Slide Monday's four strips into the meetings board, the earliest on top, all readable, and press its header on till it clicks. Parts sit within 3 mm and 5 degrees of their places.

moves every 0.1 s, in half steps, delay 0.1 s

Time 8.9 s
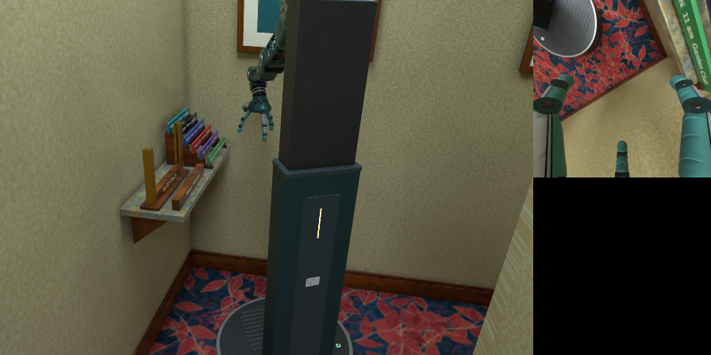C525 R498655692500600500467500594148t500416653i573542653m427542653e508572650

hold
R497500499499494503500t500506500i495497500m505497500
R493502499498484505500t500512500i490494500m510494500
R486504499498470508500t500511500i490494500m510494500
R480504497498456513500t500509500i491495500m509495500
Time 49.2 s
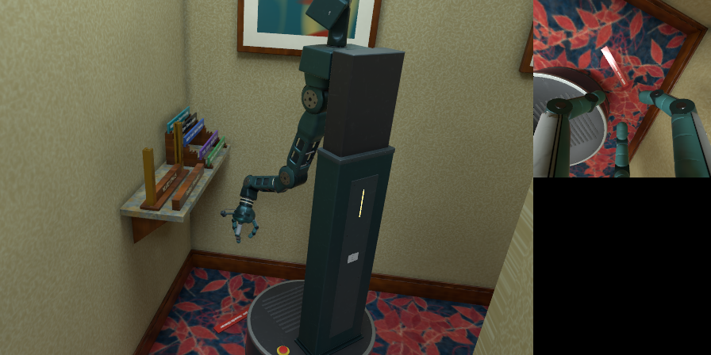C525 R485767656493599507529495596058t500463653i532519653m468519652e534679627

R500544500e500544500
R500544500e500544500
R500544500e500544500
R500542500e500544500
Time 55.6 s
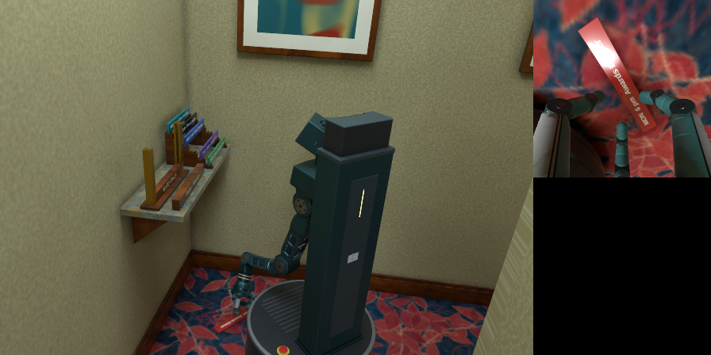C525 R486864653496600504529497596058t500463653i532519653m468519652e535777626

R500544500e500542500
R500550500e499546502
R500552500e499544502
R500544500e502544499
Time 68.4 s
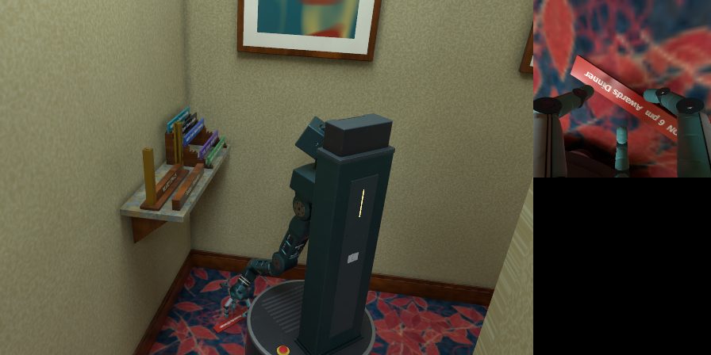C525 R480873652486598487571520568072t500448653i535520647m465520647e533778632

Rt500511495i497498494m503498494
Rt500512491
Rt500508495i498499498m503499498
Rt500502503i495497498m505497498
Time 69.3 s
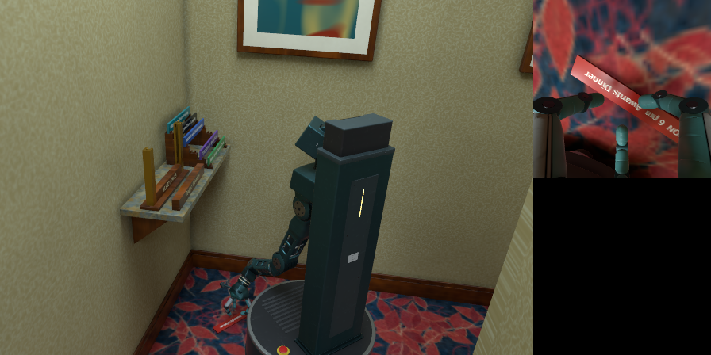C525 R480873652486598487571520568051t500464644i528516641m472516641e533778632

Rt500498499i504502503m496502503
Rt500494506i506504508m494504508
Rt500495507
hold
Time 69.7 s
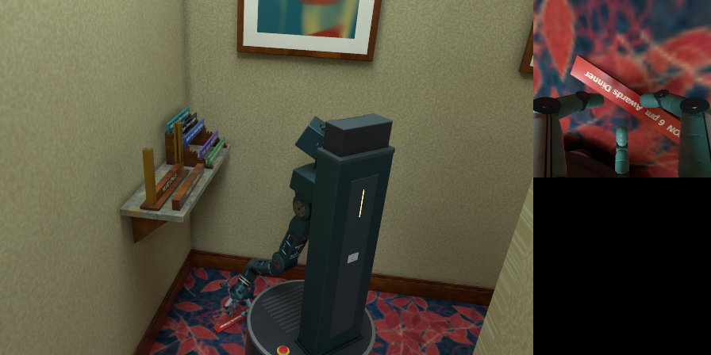C525 R480873652486598487571520568064t500460646i535520647m465520647e533778632

hold
hold
hold
hold
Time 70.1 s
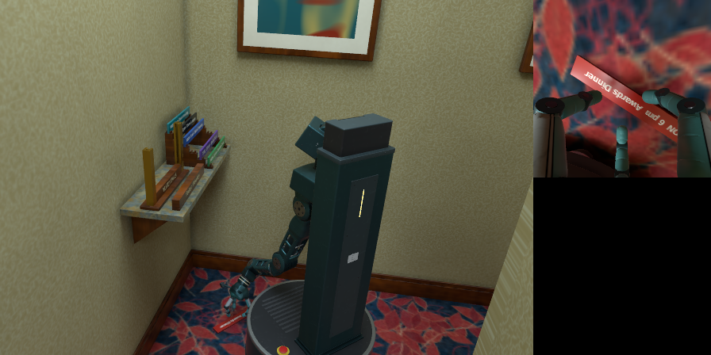C525 R480873652486598487571520568067t500458649i536521649m464521649e533778632

R498500499503502497500
R496500499507504494500
hold
hold
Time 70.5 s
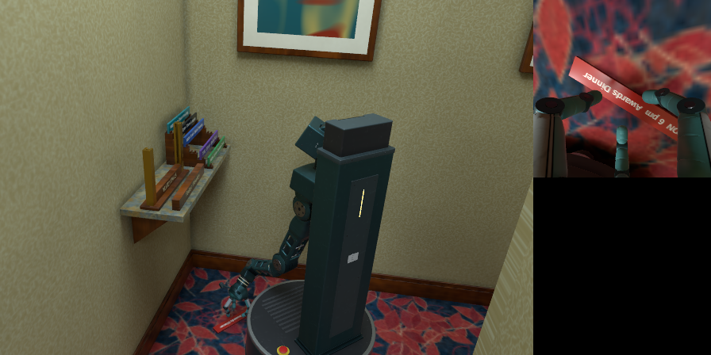C525 R479872652488599490573516567067t500458649i536521649m464521649e533779630

hold
R499506498e498504501
R499518498e498516501
R500530500e500530500
R501532502e502536499
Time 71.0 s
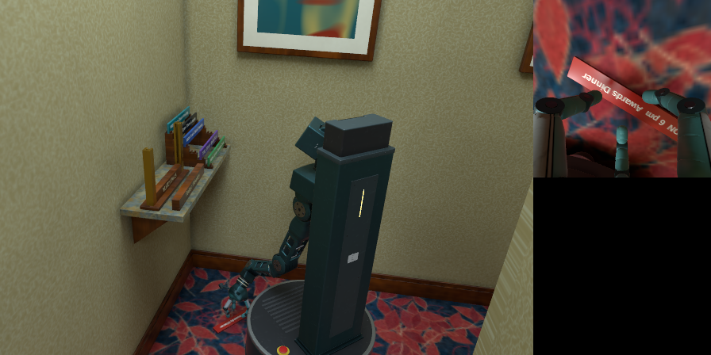C525 R479875652488599490573516567067t500458649i536521649m464521649e533782630

R501524502e502528499
R500510500
hold
hold
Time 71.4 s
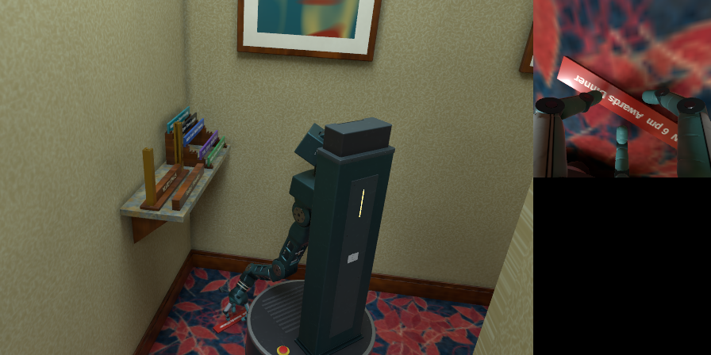C525 R479879652488599490573516567067t500458649i536521649m464521649e534785630

hold
hold
R500506500493500506500t500502497i498499498m502499498
R502512501487500512500t500503500i495497499m505497499
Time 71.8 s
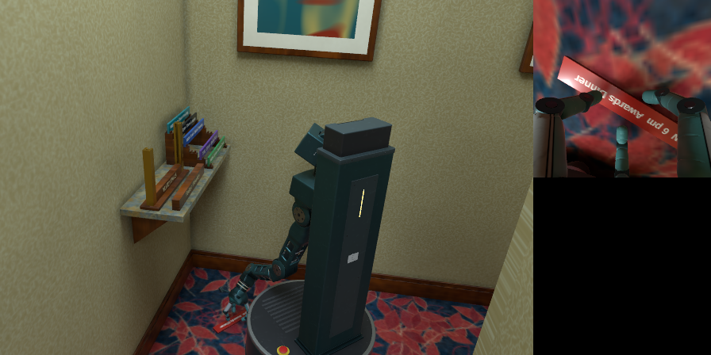C525 R479879652487598488572518567066t500459649i536521649m464521649e533785631

R502510501490500511500t500501498i498499497m502499497
Rt500501499i498499499m502499499
Rt500504498i496497498m504497498
Rt500500499i501501500m499501500
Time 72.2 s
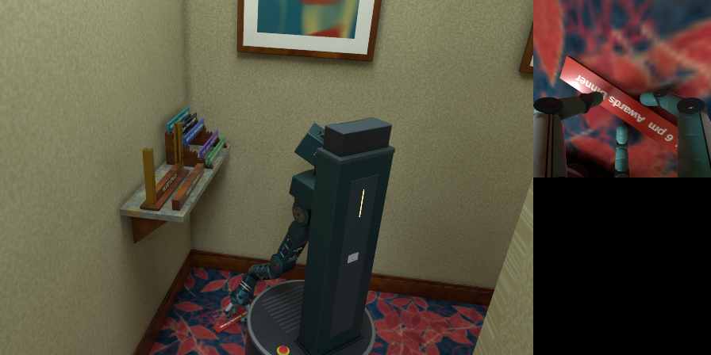C525 R479881652482597484571524566059t500462647i532519647m468519647e531783635

R500500500t500502499i498499499m502499499
Rt500498499i503502500m497502500
Rt500502499i498499499m502499499
R500504500t500499499i502501499m498501499
R498508501
R498508501
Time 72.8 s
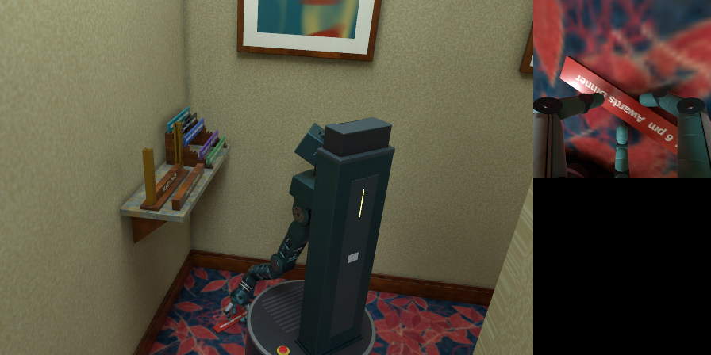C525 R479881652482597484571524566058t500463645i532519646m468519646e531783636

R499506502t500499500
R500504500
hold
hold
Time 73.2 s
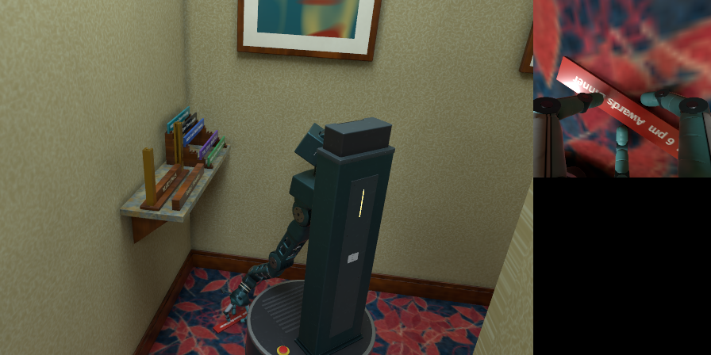C525 R479882652482597484571524566061t500461645i533519645m466519645e529782638

R500504500
R500506500t500502497i498499497m502499497
R500508500t500503498i497498499m504498499
Rt500504499i495497499m505497499
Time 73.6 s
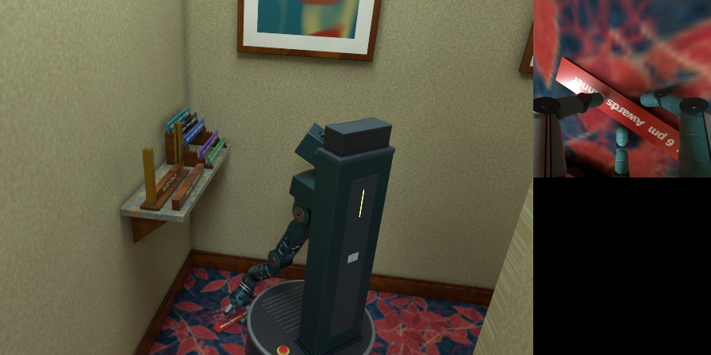C525 R479883652482597484571524566057t500463643i532518643m468519643e528781639

R501506498t500504499i495497499m505497499
R501506498
Ri498499500
R501504498
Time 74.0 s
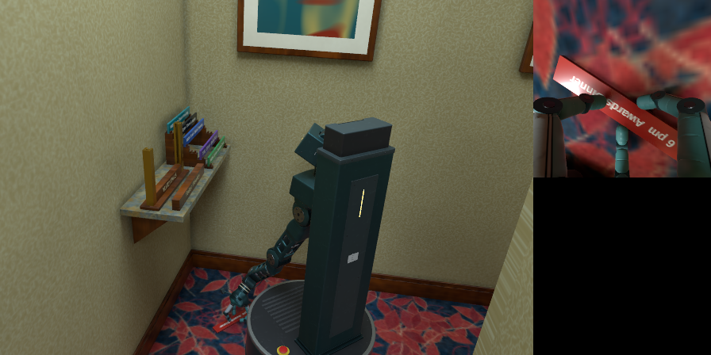C525 R479883653482597484571524566049t500467642i528516642m471517642e527780641

Rt500501498i498499499m503498499
hold
Rt500502498i498499498m503498498
Rt500501499
hold
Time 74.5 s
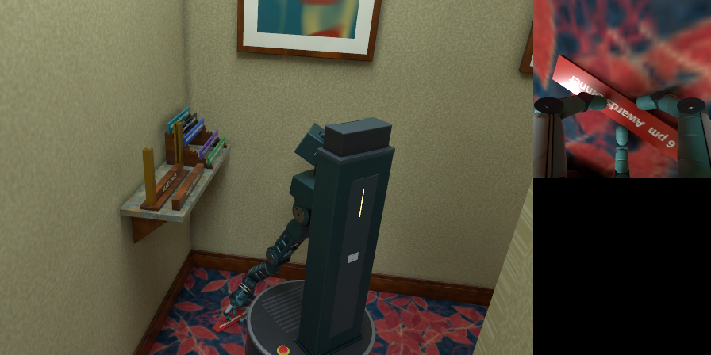C525 R479884653482597484571523566047t500469640i528516640m472516640e526779642

hold
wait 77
Re497496505
R500490500e497486505
R500478500e499476502
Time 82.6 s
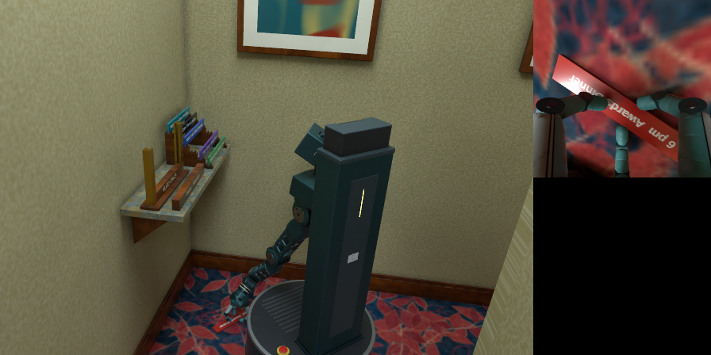C525 R479884652482597484571524566047t500469639i528516640m473516640e526778642

R500474500e500474500
Re500484500
R500496500
R500500500t500501498i498499498m502499498
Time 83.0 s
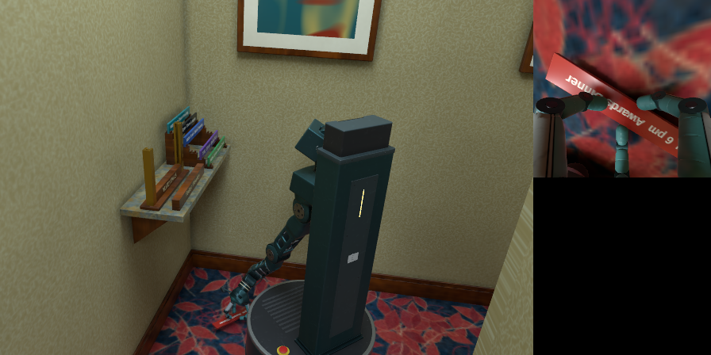C525 R479880652482597484571524566045t500469639i526515640m474515640e526775642

hold
Rt500498499i503502499m497502499
Rt500499499i502501498m498501498e495494505
R498492501e495488505
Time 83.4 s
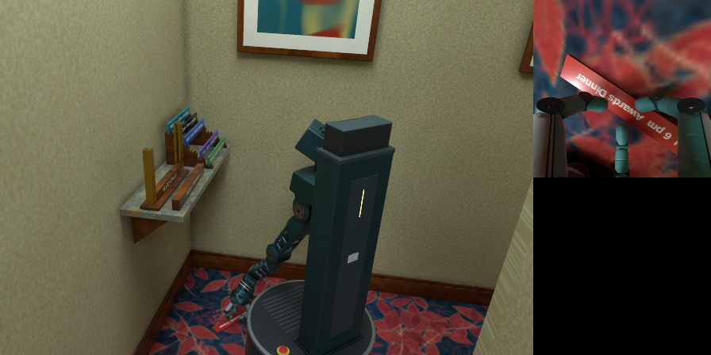C525 R479880652482597484571524566045t500468638i527515638m474515638e526775642

R500480500e499478502
R502472499e500472500
R502478499e501478502
R500490500
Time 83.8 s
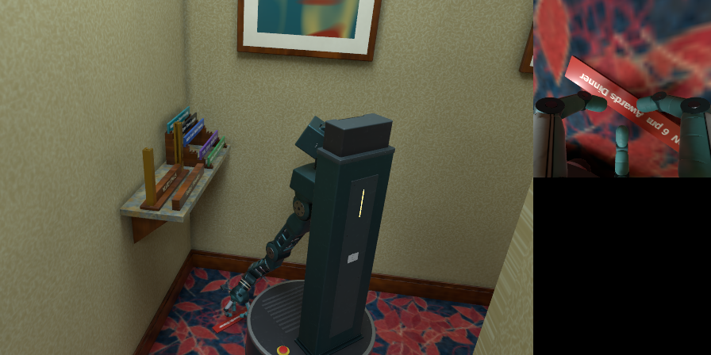C525 R479876652482597484571524566046t500468637i527516637m473515636e526770642

hold
hold
hold
hold
Rt500495505i505503505m495503505
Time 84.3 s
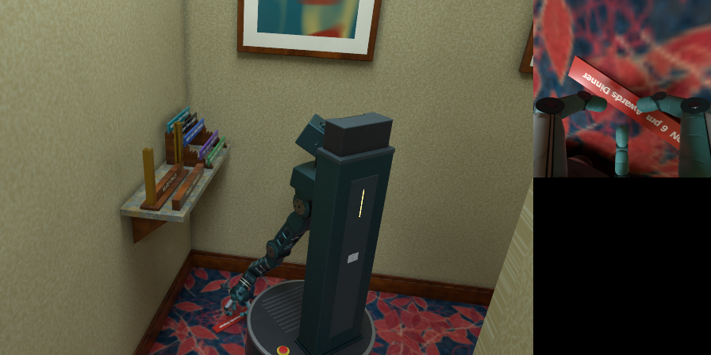C525 R479875652482597484571524566046t500468637i527516637m473515636e526771642

Rt500484512i518510514m482510514
Rt500464516i534520516m466520517
Rt500460511i539523510m461523510
Rt500469504
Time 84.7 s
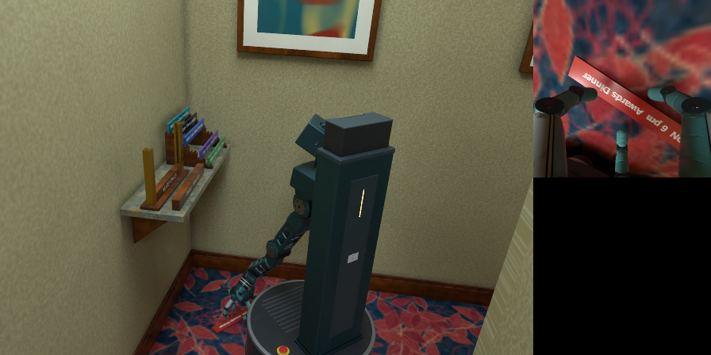C525 R479875652482597484571524566117t500435654i558534654m442534654e526771642

hold
Rt500493499i505503499m495503499
hold
hold
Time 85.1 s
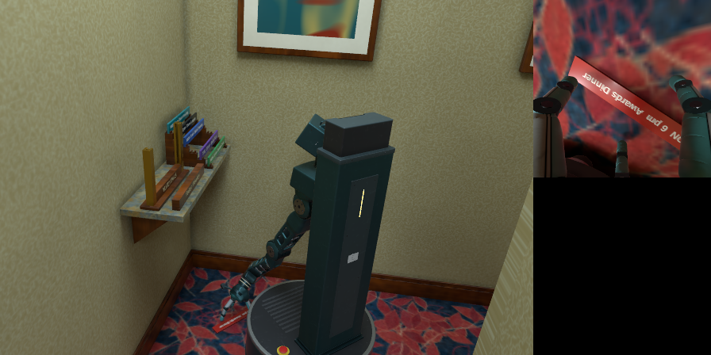C525 R479875652482597484571524566148t500419653i573542653m428542652e526771642

Rt500497499
hold
R506494509503504495500
R513488517508506490500
R521482525512508484500
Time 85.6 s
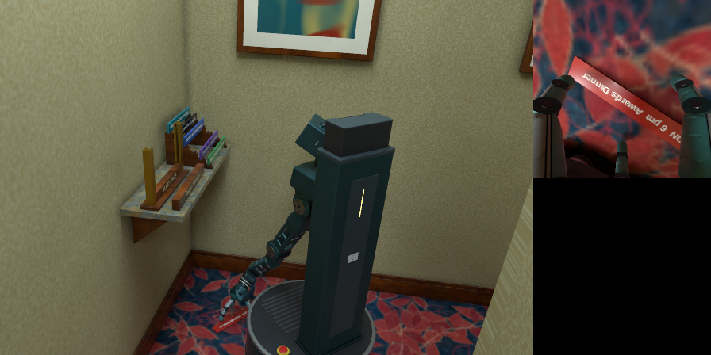C525 R480875653484598486573521565148t500416652i573542653m427542652e530774637

R525478533518508481500
R526478534517508479500
R520482528514508484500
R511488518510506489500
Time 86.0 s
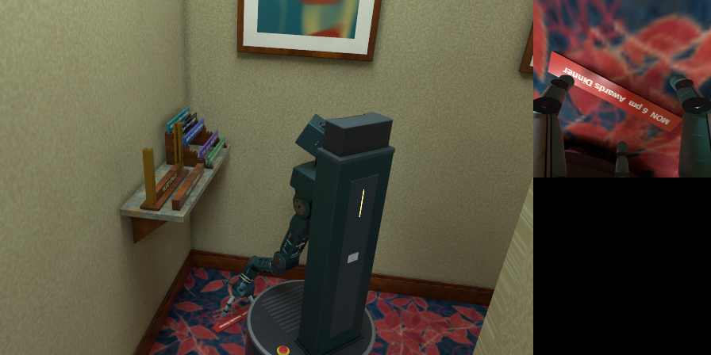C525 R485871660497600497578505562148t500416652i573542653m427542652e535777630

R506496507
hold
hold
hold
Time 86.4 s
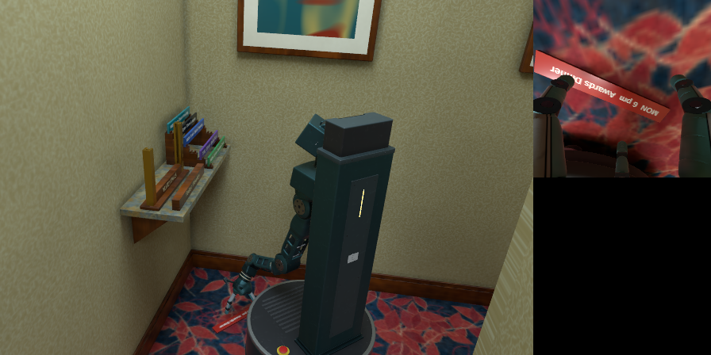C525 R487870662500600500579500561148t500416652i573542653m427542652e536777629

B496500500
B485500500
B472500500
B464500500
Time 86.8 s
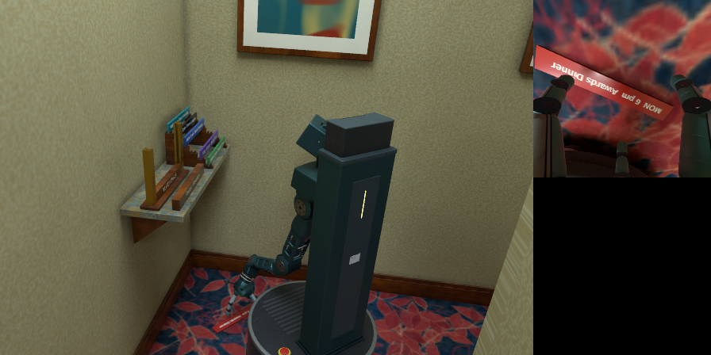C525 R490870657500600500579500561148t500416652i573542653m427542652e539777624

B468500500
B482500500
hold
hold
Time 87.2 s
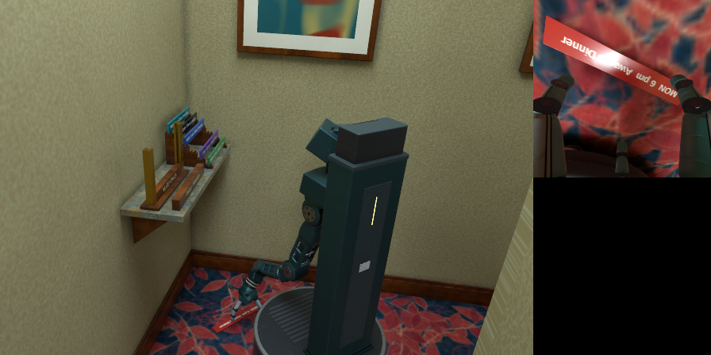C525 R494870650500600500579500561148t500416652i573542653m427542652e544778617

hold
hold
hold
hold
R500508500e500510500
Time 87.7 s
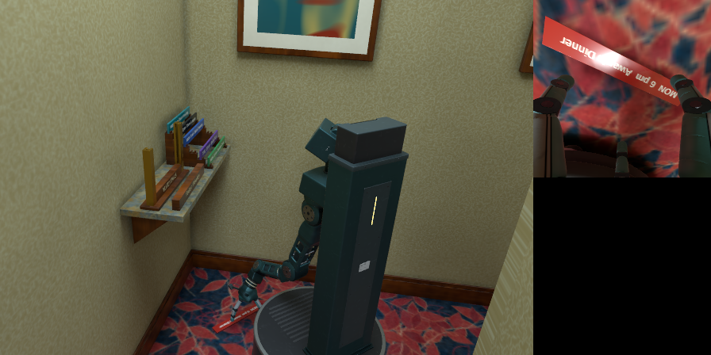C525 R494870650500600500579500561148t500416652i573542653m427542652e543777617

R500524500e500524500
R500536500e500538500
R500536500e500538500
R500524500e502528499
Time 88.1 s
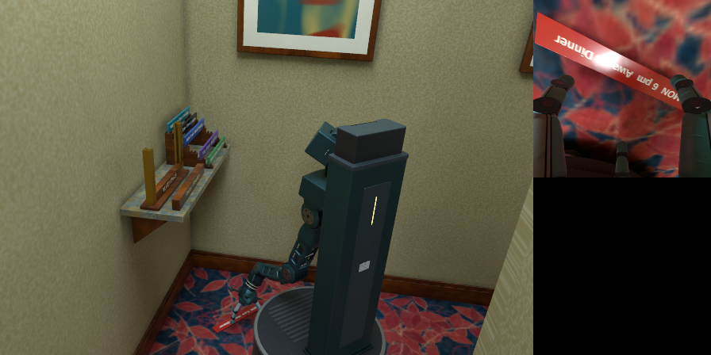C525 R494875650500600500579500561148t500416652i573542653m427542652e543784617

hold
R500502500
hold
hold
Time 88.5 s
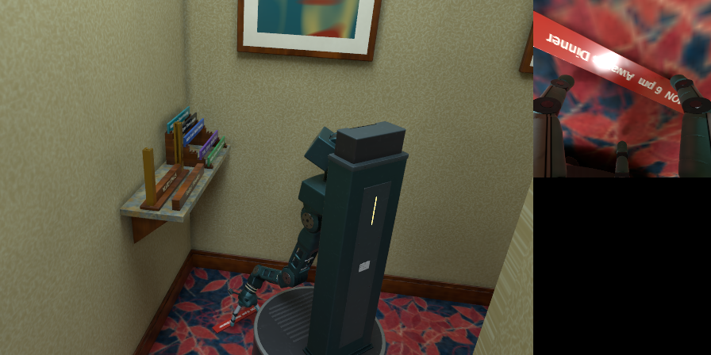C525 R494877650500600500579500561148t500416652i573542653m427542652e543785617

hold
R502500499
R501500498
hold
hold
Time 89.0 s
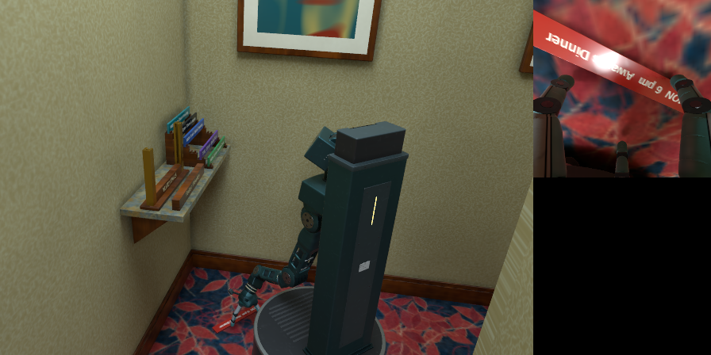C525 R494877650500600500579500561148t500416652i573542653m427542652e544785617

R502500499
hold
hold
R498508501e500508500
R498520501e500520500
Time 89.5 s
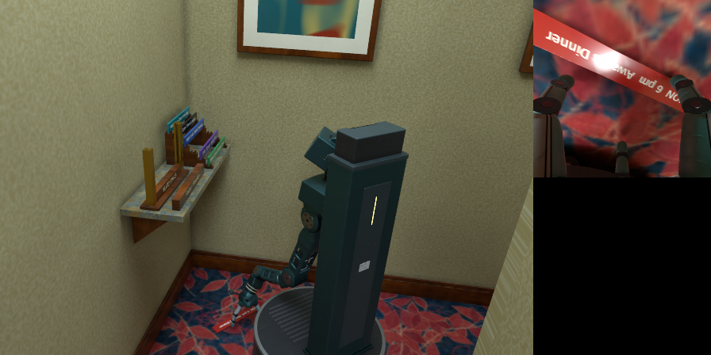C525 R495877650500600500579500561148t500416652i573542653m427542652e544786617

R500524500e500526500
R500516500e502518499
hold
hold
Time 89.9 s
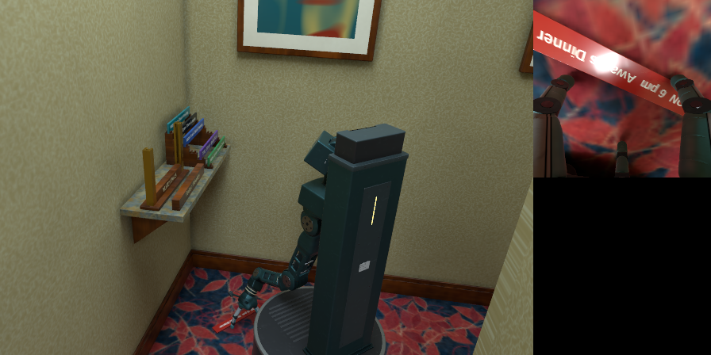C525 R494881650500600500579500561148t500416652i574543652m427542652e544789616

hold
R500504500i499499500
R499504502
R499504502i498499501
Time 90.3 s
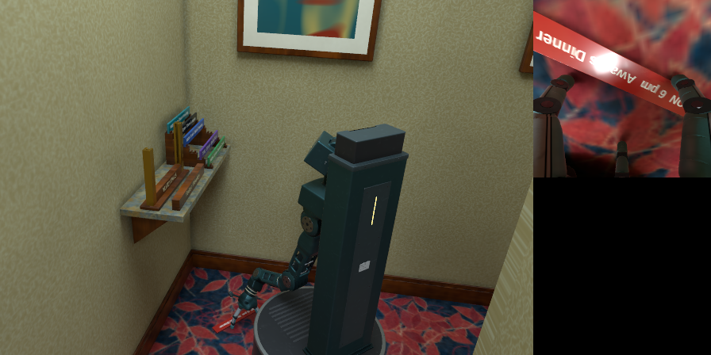C525 R494881650500600501579500561148t500416652i574543652m427542652e544789617

R499502502
hold
Ri497498501
hold
hold
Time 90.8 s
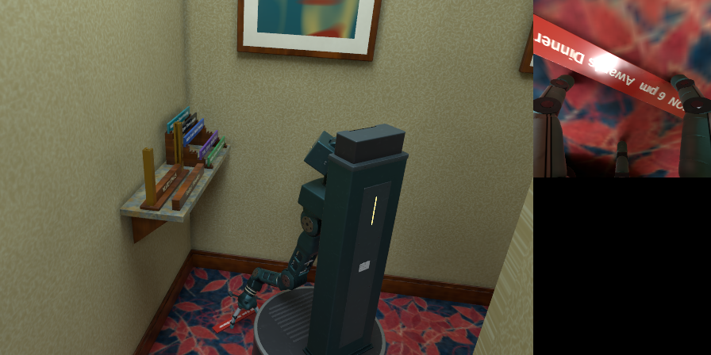C525 R494881651500600500579500561148t500416652i573542652m427542652e543789617

R502492499
R504484499
R505486497496500499500
R507492494494500500500i501500500
R505502495496500499500
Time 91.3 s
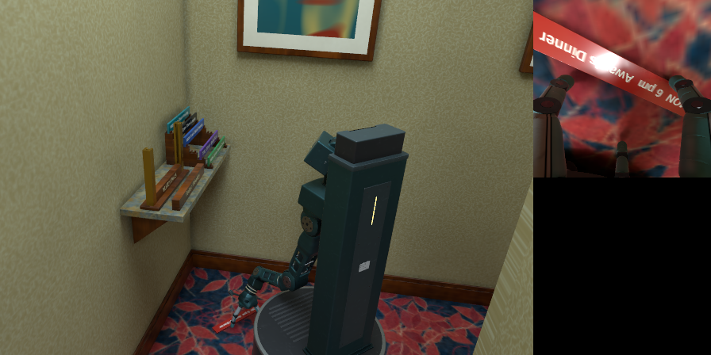C525 R495879650500600498579501561148t500416652i572541653m427542652e544789616

R505508495
R501512498
R500510500
R500508500
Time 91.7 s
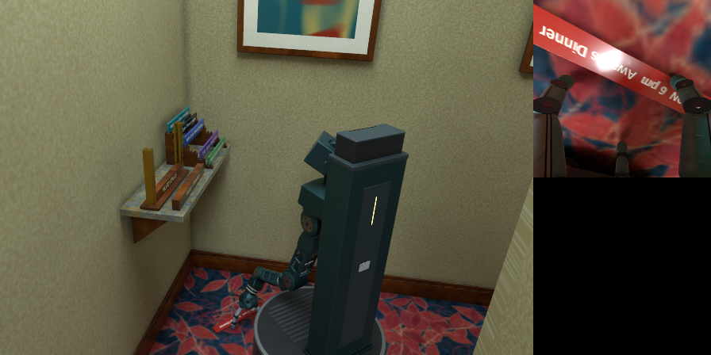C525 R495880649500600497579501561148t500416652i573542652m427542652e544789617

hold
R500506500
R499506502
R499506502i501500500
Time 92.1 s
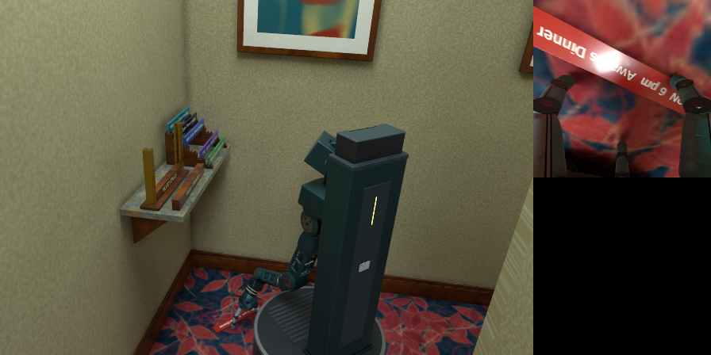C525 R495880649500600499580501561148t500416652i572542652m427542652e544789616

R497506503496498499500
R497508503
R497508503
R499506502
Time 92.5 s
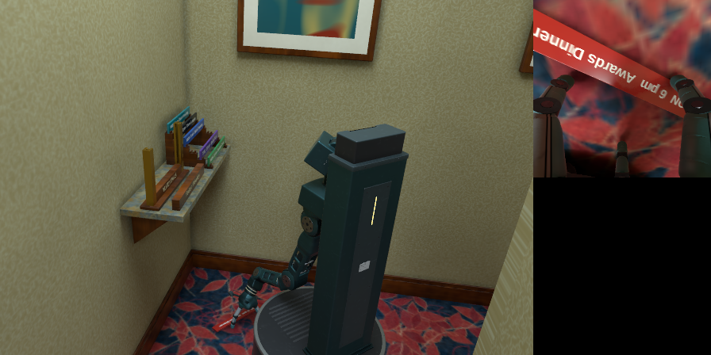C525 R494881650500600499579501561148t500416652i575543652m427542652e543789618

hold
R499500502
hold
hold
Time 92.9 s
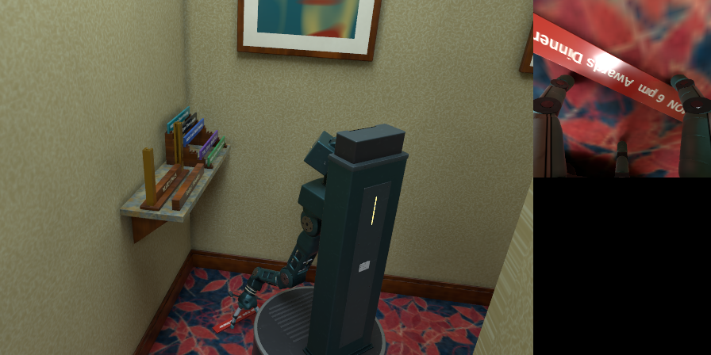C525 R494882651500600497579501561148t500416652i574543652m427542652e542788620

Ri499499500
R500498500
R498488501
R499480498
R506484490500502500500
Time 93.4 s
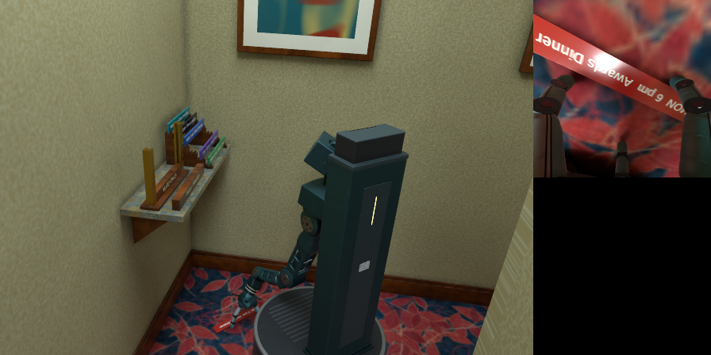C525 R494879651500600497579502561148t500416652i572542652m427542652e543789618

R510494483500504500500
R508504485
R504508493
R503512497
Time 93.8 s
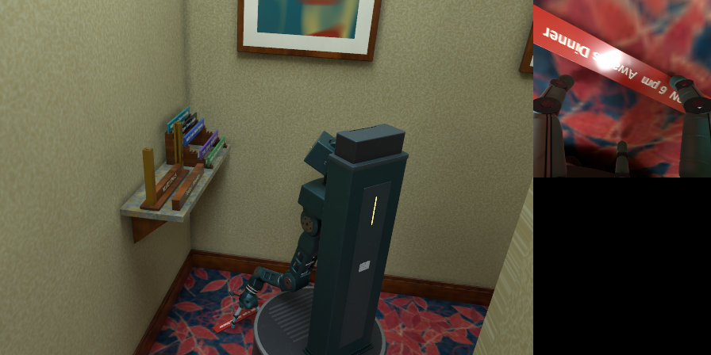C525 R496879648500600497580502560148t500416652i572542652m427542652e545790615

R502512499
R502510499
Ri501500500
hold
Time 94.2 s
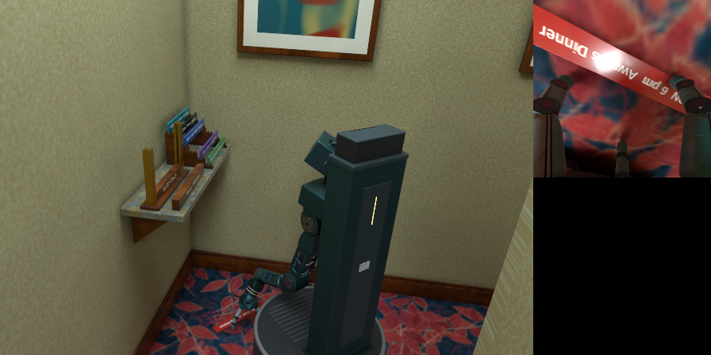C525 R496880648500600499580501560148t500416652i572542652m427542652e545790615

Ri501501501
hold
hold
R501508502
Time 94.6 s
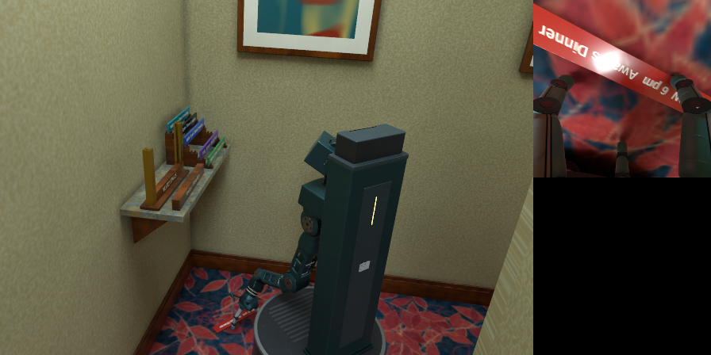C525 R496880648500600499580501560148t500416652i574542653m427542652e545790614

hold
R501506502
R501508502
hold
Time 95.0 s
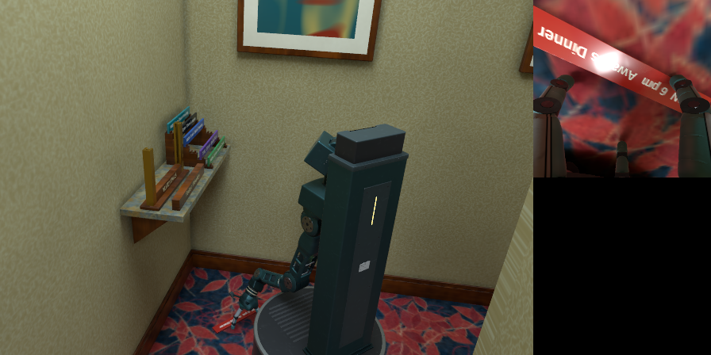C525 R495880649500600500580500560148t500416652i573542653m427542652e545790615

Ri501500499
hold
hold
R500506500i502501499
R499506502
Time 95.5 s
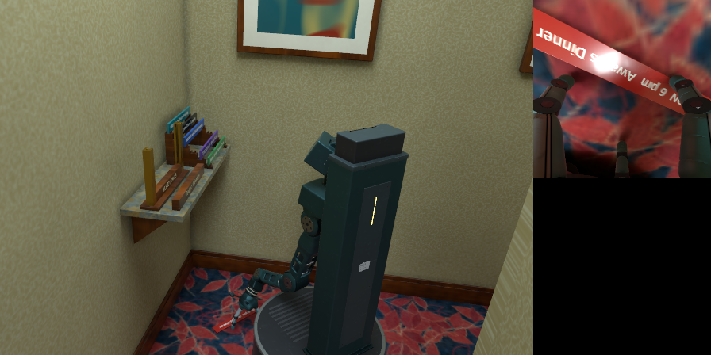C525 R495881649500600500580500560148t500416652i572542653m427542652e545790615

hold
Ri503501499
hold
hold
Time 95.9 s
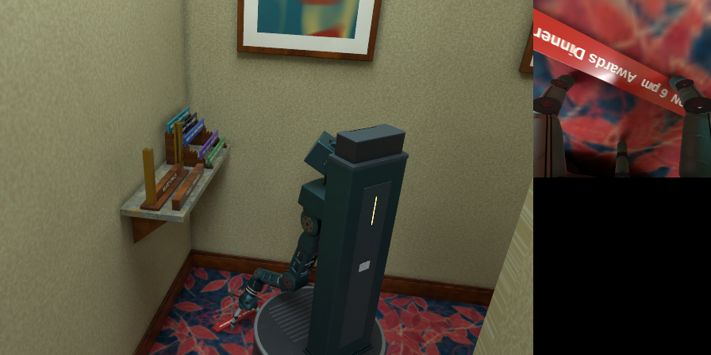C525 R495881649500600499580500560148t500416652i573542652m427542652e544789616

Ri502501500
hold
Ri500500501
Ri497499502
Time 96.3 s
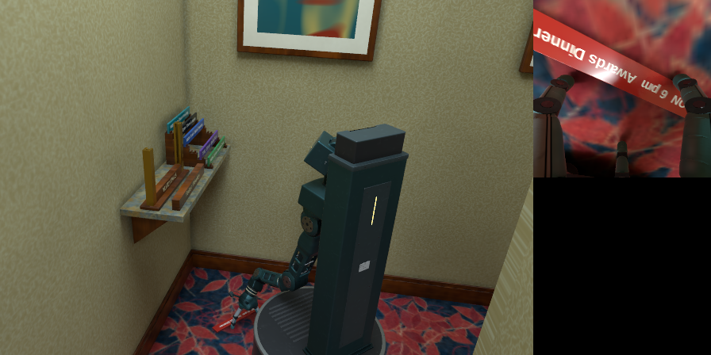C525 R495881649500600499580501560148t500416652i577545651m427542652e544789617

R499500498496502499500i496498502
R498500499498504499500i495497502
R496502499499506498500i494497502
R494502500500506500500
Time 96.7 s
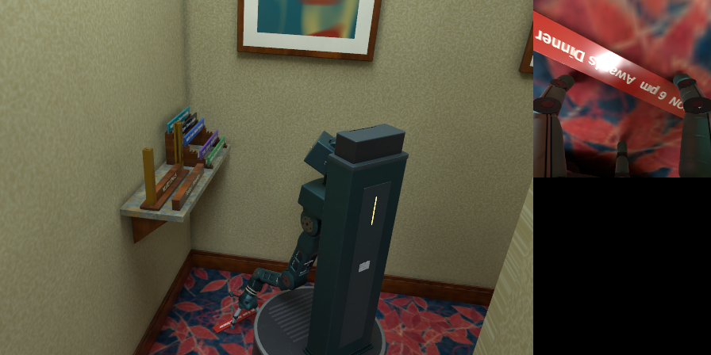C525 R495881649501600497581501559148t500416652i574543652m427542652e543789617

R494500500500504500500
hold
hold
R501500502i501500500
